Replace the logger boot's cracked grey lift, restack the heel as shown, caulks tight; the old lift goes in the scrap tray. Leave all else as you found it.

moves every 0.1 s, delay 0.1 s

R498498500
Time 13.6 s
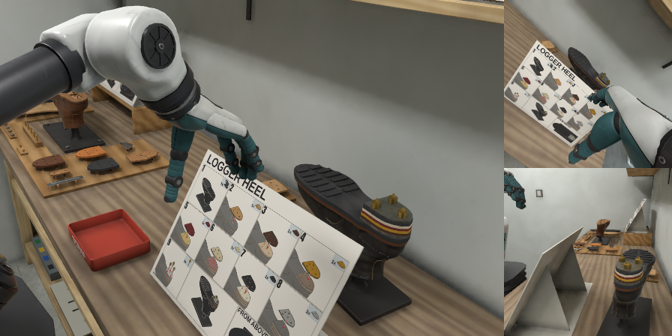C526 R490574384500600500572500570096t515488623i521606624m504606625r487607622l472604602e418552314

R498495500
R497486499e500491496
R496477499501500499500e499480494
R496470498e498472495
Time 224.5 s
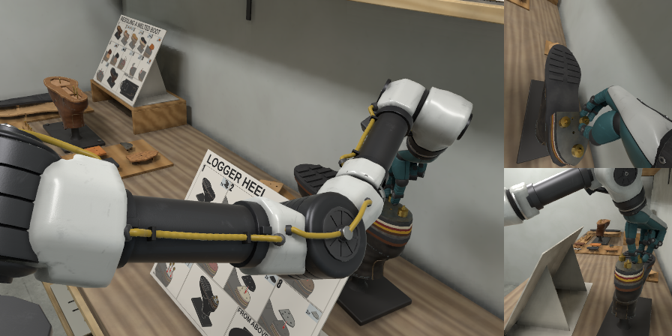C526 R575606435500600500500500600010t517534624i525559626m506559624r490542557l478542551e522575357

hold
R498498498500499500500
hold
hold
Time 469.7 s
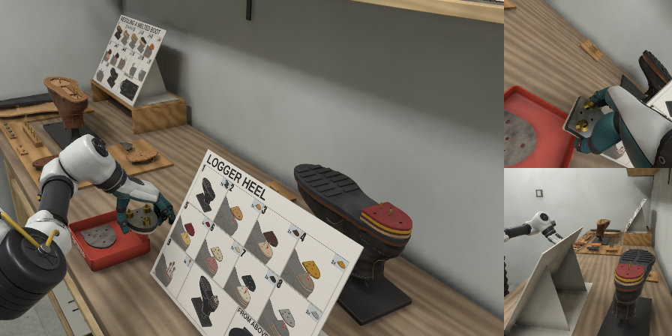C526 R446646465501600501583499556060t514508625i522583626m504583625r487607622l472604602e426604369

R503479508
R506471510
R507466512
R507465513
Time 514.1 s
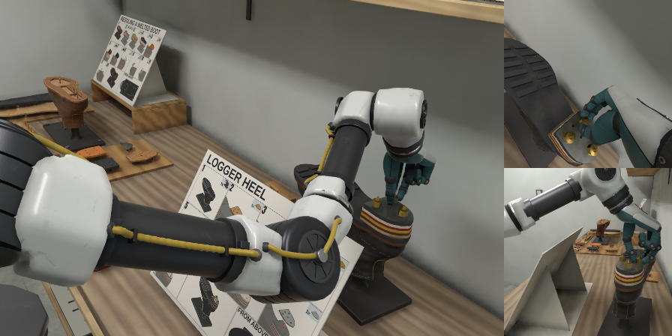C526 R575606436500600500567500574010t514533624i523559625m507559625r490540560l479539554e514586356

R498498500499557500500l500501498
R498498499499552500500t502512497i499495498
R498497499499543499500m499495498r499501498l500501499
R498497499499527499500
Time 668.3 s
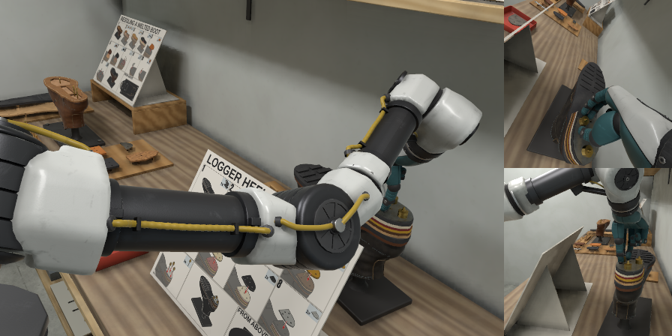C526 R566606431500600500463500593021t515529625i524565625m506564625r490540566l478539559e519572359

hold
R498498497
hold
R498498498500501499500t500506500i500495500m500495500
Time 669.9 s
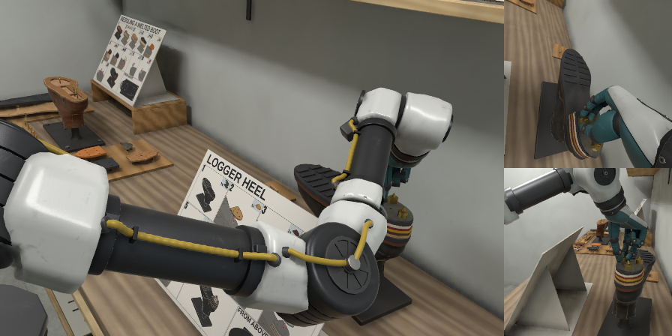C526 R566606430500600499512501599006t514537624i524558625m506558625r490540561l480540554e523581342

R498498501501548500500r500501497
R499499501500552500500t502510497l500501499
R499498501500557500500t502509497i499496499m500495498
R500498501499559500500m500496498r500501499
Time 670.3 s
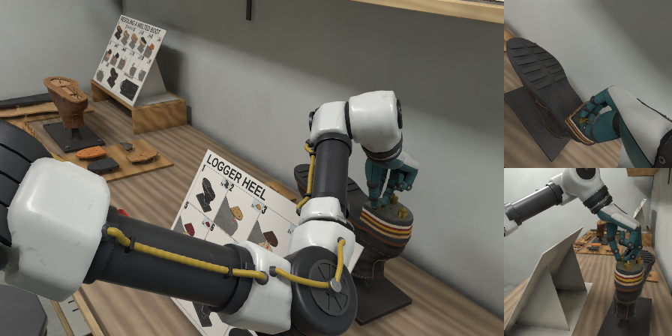C526 R566606430500600500572500569004t514538624i524557625m506557625r490541557l479540552e517590346

R500498500499560500500t503509497i499497499l500501499
R498500500499557500500t503508498m500499499r499501499
R498500500499554500500t503507498r499501500
R498499501499549500500t504508498
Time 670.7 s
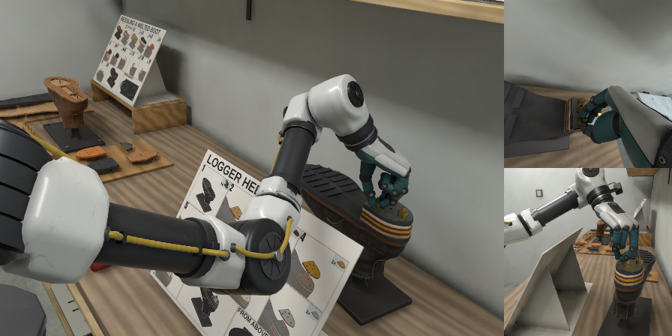C526 R566606430500600501600500495004t512537624i524556625m506555624r490542556l479541551e502591369

R498499501499541500500l500500501
R498499500499526500500t506510497m500499500
R498499500
Rl500500499
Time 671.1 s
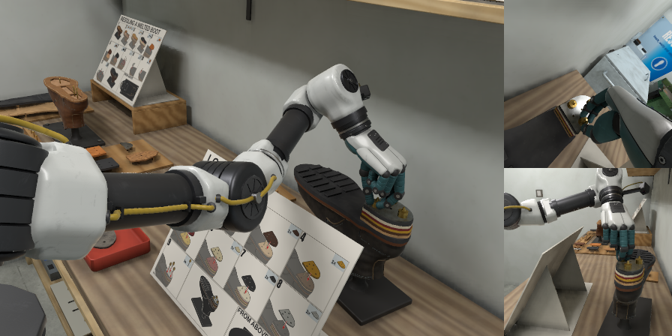C526 R566606430501600500582500442004t511537624i524557625m506556624r490543556l479541552e496578384

Rt503510497i499496499m500497499
Rt503512497m500496499
R499499500500494501500t502507498i500498499m500498499
R499500499500481501500t501500500i500501500m500501500r500500501l500500502
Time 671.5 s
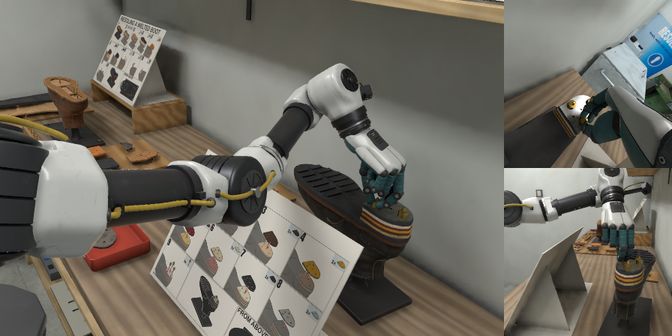C526 R565606431501600500581499441004t512537624i524556625m506556625r490543557l478541551e495578384

R499501499500467501500t501496500i500504500m500504500r500499501l500499502
R499501499500456501500t501494500i500505500m500506500
R499500499499449501500t502494500i500507500m500508500r500500502l501498502
R498498499499447500500t502495500i500505500m501506500r500500504l501498503
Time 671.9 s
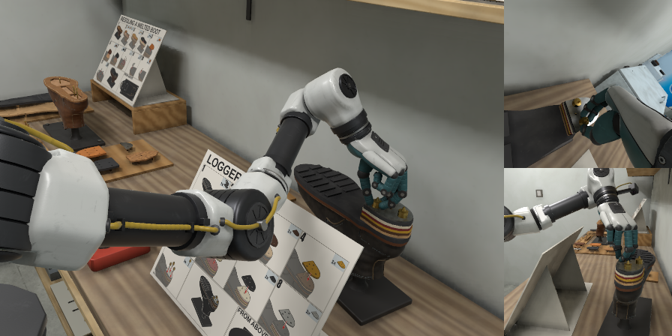C526 R566606431500600501597500476012t513533624i524560625m506560625r490542558l478541553e499589374

R497497499500446500500t502496500r500499503l501499505
R497498499500446501500t501499500m500501501r500500502l500500504
R498498499500446501500r500500502
R498498499500446501500t500501500r500500502l500500502
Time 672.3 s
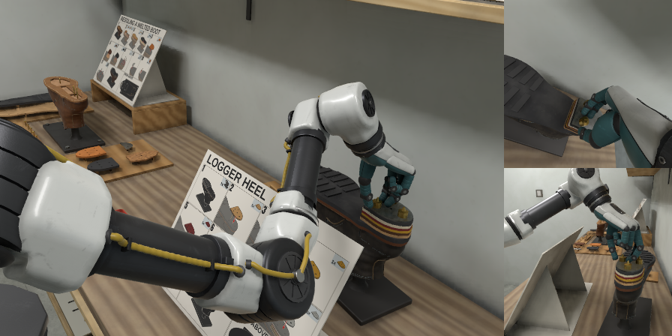C526 R566607430501600500588499548022t515528624i524565625m506565625r490541561l479539557e511593353

R497498500500448501500r500500502
R498498500500451501500m501501500r500500502
R499497500501453501500
R500497500501455501500r500499502
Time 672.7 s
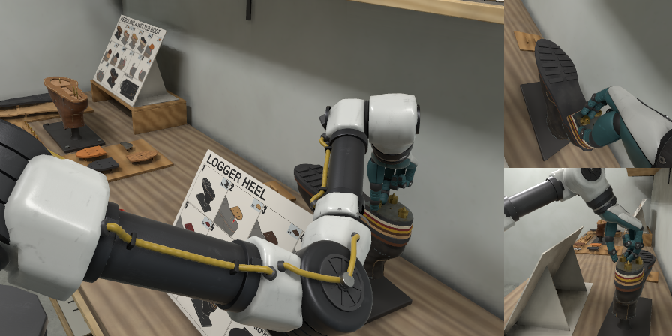C526 R566607430501600499534501594021t515528624i524565625m506565625r490542564l478539559e522583341

R500497500500456501500r500499501
R498498500500461501500r500499501
R497498500501466500500
R498498499501473500500
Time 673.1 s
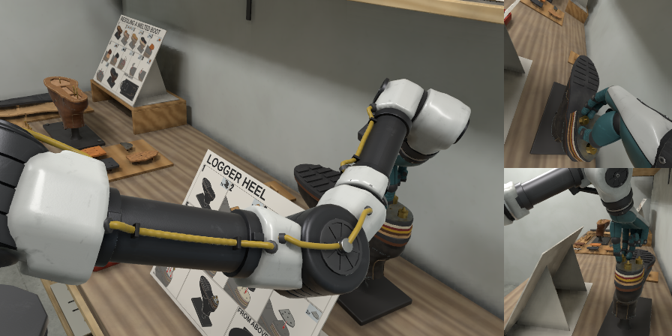C526 R566606430500600499475501597021t515528624i524565625m507565625r490541565l479539559e521577352

R497497499500484500500
hold
hold
hold
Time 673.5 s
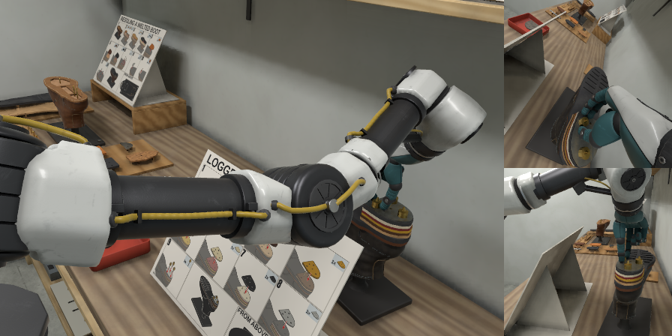C526 R566606431500600500452500588021t515528624i524565625m507565625r490540566l479539559e519570362

R498498497t500502500m500498500
R498499498500502500500t500504500i500497500m500495500
R498498498500503500500t500504500
R498498498500503500500t500504500m500495500
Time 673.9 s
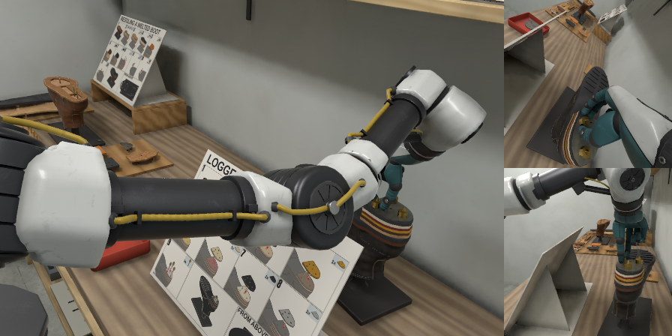C526 R566606431500600500453500588018t515530624i524564625m507563625r490540566l479539559e519570362

R498497498500504499500t500504500i500497500m500496500
R498498498500508499500t500499500i500497501m500499500
R498498498500519500500i500497501
R498498498500530500500t500503499i500501500m499498499
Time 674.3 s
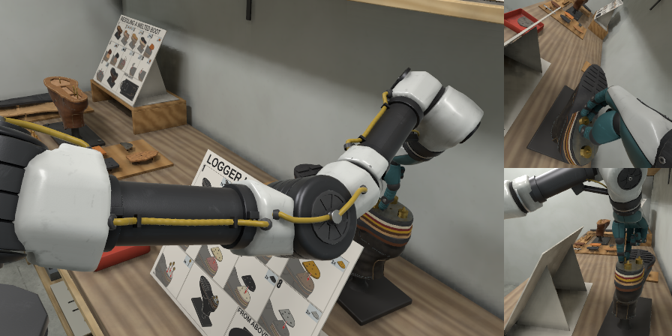C526 R566606431501600499459501591013t515532625i524561625m507560626r490540566l479539559e520573359

R498498498501538500500t501508498i499498498m499495498r500500499
R498498498501541500500t501513497i499496498m499493497r500500497l501500498
R497498499501543500500t501513496i499494498m500492497
R498498500501546500500r500500497l501501497
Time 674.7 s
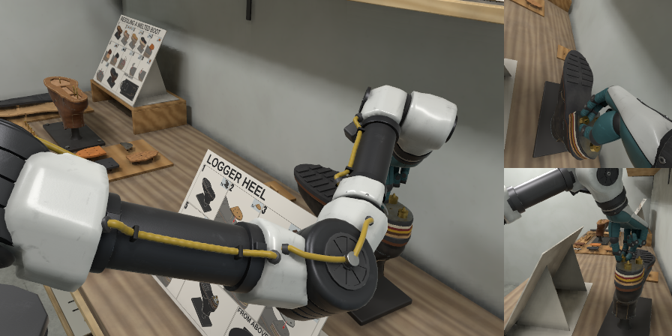C526 R566606430500600499506501600011t515534624i524561625m506560626r490540565l479539559e523580343

R498498500501547500500r500500497
R498498500500551500500l501500498
R499498500500556500500r500500497l500500498
R499498500500559500500
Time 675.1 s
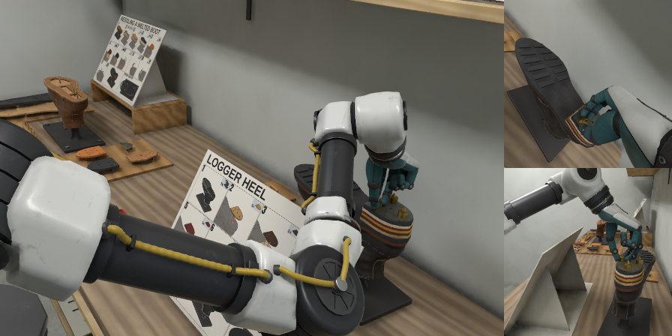C526 R566606430500600500566500575010t515534624i524560625m507559626r490540561l479540555e518588344

R499498500500559500500r500501497l500500498
R498498500499557500500
R498498500499554500500t502513496i499496499r500501498l500501498
R499498500499550500500
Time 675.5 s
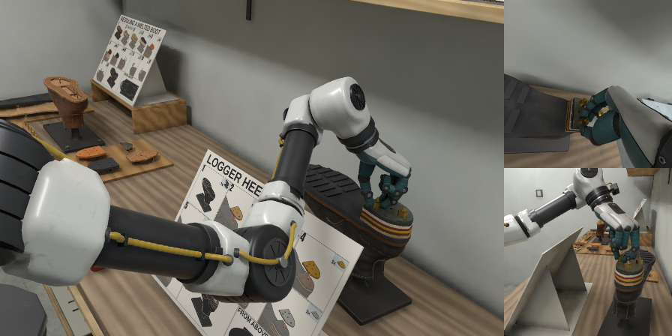C526 R566606430500600501600500503010t514533624i524559625m507558625r490541558l479540553e503592366

R499498499499545500500
R498498499499533500500i499497499r500501499l500501499
R498497499499517500500
hold
